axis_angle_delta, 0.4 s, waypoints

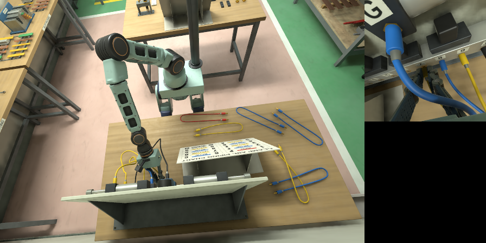R 602 -123 76, 59 15 -79, 1 -98 -18, 13. Base. Camera 737 75 967, -46 -6 -89, 8 99 -11

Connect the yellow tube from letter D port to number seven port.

position: 1.3 -0.1 0.1; rotation: -0.55 -0.82 -0.19 0.6; gripper: 0.0
